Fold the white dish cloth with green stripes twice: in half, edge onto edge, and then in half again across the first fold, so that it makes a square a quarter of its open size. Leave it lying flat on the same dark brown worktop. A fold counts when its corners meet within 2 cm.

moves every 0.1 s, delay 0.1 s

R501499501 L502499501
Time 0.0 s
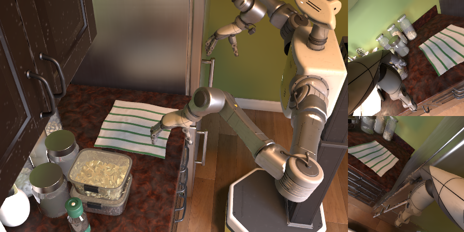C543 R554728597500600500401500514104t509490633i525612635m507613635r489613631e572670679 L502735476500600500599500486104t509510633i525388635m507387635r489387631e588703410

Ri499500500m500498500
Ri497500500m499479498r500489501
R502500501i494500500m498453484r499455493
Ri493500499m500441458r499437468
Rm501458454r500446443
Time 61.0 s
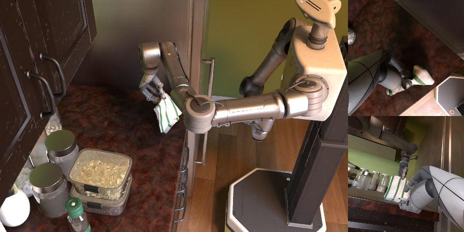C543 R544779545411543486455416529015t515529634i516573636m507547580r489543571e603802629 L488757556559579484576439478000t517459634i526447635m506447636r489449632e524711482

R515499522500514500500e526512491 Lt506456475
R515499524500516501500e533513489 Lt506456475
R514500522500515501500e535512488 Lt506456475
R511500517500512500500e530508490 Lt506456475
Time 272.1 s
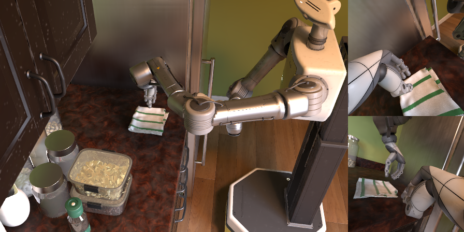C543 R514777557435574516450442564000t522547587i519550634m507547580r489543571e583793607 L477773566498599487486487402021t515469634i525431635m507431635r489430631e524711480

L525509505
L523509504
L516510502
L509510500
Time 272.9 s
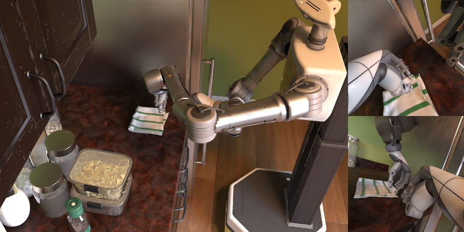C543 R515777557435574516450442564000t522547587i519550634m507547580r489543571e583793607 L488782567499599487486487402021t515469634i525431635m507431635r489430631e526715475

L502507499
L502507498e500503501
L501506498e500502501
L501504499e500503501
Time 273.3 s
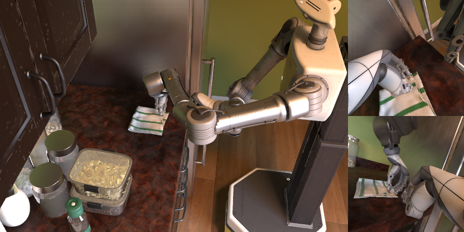C543 R515777557435574516450442564000t522547587i519550634m507547580r489543571e583792607 L488785566499599487486487402021t515469634i525431635m507431635r489430631e526717475

Le499503503
L501500500
hold
R501499501
L502496501
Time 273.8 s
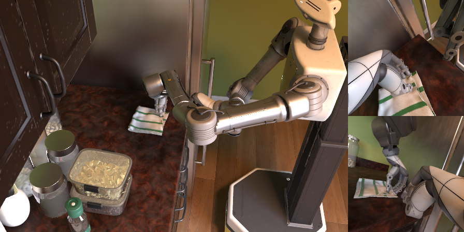C543 R515777557435574516450442564000t522547587i519550634m507547580r489543571e583792607 L488786566499599487486487402021t515469634i525431635m506431635r489430631e526717474

L501492501
L501486501
L500482500
L496480496
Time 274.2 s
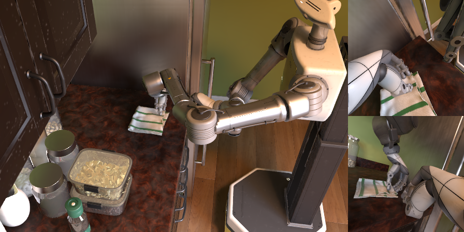C543 R515777557435574516450442564000t522547587i519550634m507547580r489543571e583792607 L488784566499599487486487402021t515469634i525431635m507431635r489430631e526715474

L491480492
L486481489
L483483488
L483484487
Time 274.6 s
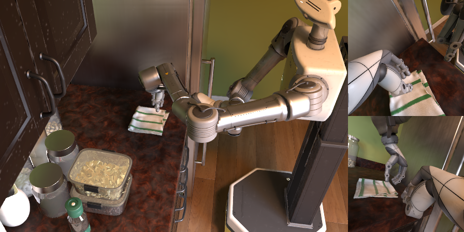C543 R515777557435574516450442564000t522547587i519550634m507547580r489543571e583792607 L485776563498599487486487402021t515469634i525431635m507431635r489430631e527712473

L484484487
L487486489
L491490493e499493504
L495495496e499495504
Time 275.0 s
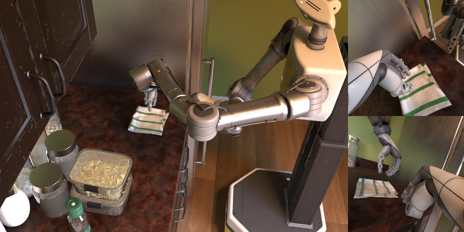C543 R515777557435574516450442564000t522547587i519550634m507547580r489543571e583792607 L477769557499599487486487402021t515469634i525431635m507431635r489430631e527709472

Le498500504
hold
L502499501
L503498500t500502500i500497500m500497500r500497500
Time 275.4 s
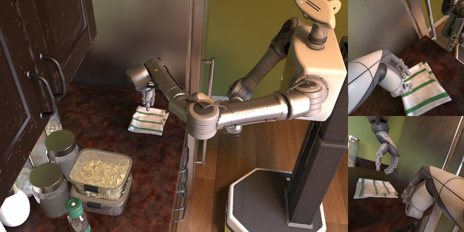C543 R515776557435574516450442564000t522547587i519550634m507547580r489543571e583792607 L475768556499599487486487402021t515469634i525431635m507431635r489430631e527708473

R503497501 L504493496t499506500i500494500m500494500r500494500
R504494501 L507487491t499509500i500491500m500491500r500491500
R506491500e502503494 L511480484t498510500i500489500m500490500r500490500
R507490501e505504492 L514475478500499500500t498511500i500489500m500489500r500489500
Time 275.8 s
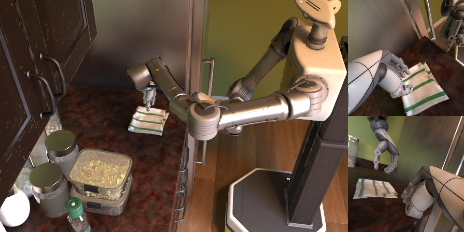C543 R515776557435574516450442564000t522547587i519550634m507547580r489543571e583792607 L476765554498599487486487402032t515474634i525425635m507425635r489425631e528707470

R506490501e504502493 L517475474500493500500t498511500i500489500m500489500r500489500
R505491501e502500495 L518478472499487500500t498511500i500489500m500489500r500489500
R504494500e502500496 L519481470499485499500t498511500i500489500m500489500r500489500
R503496501 L518483471500485499500t498511499i500489500m500489500r500489500
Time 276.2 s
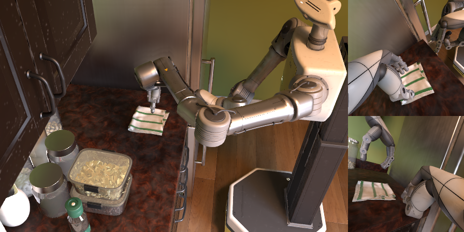C543 R517772557435574516449442564000t522547587i519550634m507547580r489543571e585793604 L482757544499599487493487401056t513485634i525413635m507413635r489412632e534700457

R502497501 L516485474500487500500t498511499i500489500m500489500r500489500
L514488479500489500500t498511500i500489500m500489500r500489500
L510490485500492499500t498511500i500489500m500489500r500489500
L508493490500495499500t499509499i500491499m500490500r500490500
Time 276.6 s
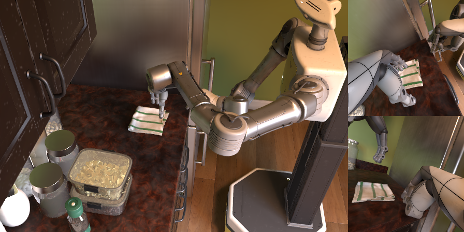C543 R518771557435574516450442564000t522547587i519550634m507547580r489543571e585793603 L490749531501599487515487402087t510501634i525397635m507397635r489397632e543695443

L504496495500497499500
L502498499
Li500499500
Lt500501500
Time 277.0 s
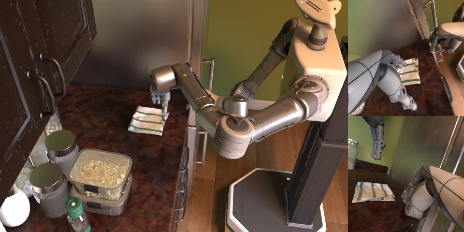C543 R518771557435574516450442564000t522547587i519550634m507547580r489543571e585793603 L491748528503599487520487403104t509509633i525388635m507388635r489387632e546693440

R502499501
Ri500502501
Rt500501507i499511503m500500504r500500501
Rt496494529i498528505m499504522r500498514
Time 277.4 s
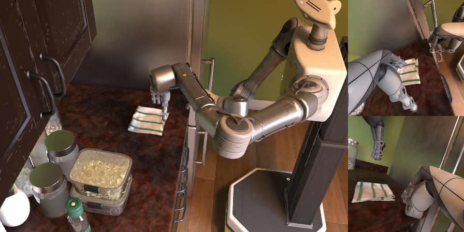C543 R518771557435574516450442564000t522547587i519550634m507547580r489543571e586793603 L492748528503599487520487403104t509510633i525387635m507388635r489387632e546693440

Rt491470545i502546503m498526545r499508539
Rt488446538i504544500m499551548r498548557
Rt490451518i506535495m501560531r499567544
Rt495470501i505518496m502536510r501559519
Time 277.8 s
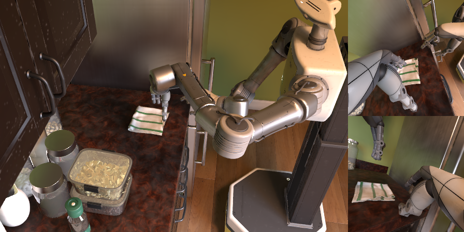C543 R518771557435574516450442564064t512510635i521600638m505581631r488567625e586793603 L491748528503599487520487403104t509510633i525387635m507388635r489387632e546693441

Rt498488498m501520501r501529501
Rr501511498
Rr500504499
Rm500502500
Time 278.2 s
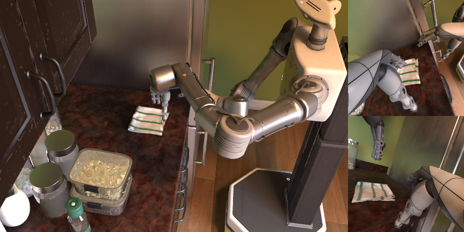C543 R518771557435574516450442564104t509490633i524612635m506611635r489611632e586793603 L492748528503599487520487403104t509510633i525387635m507388635r489387632e546693441

hold
hold
hold
hold
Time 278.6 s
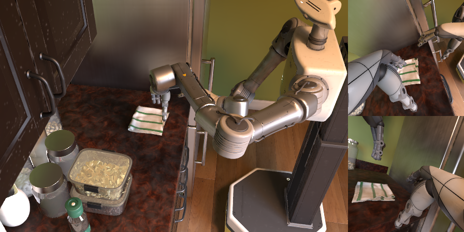C543 R518771557435574516450442564104t509490633i524612635m506613635r489613631e586793603 L491748528503599487520487403104t509510633i525387635m507388635r489387632e546693441

hold
hold
hold
hold
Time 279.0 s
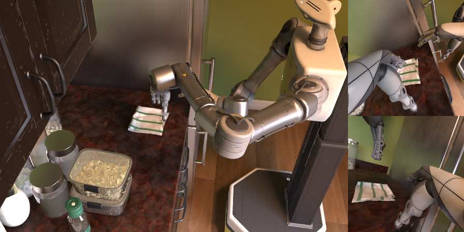C543 R518771557435574516450442564104t509490633i524612635m506613635r489613631e586793603 L491748528503599487520487403104t509510633i525387635m507388635r489387632e546693441

done
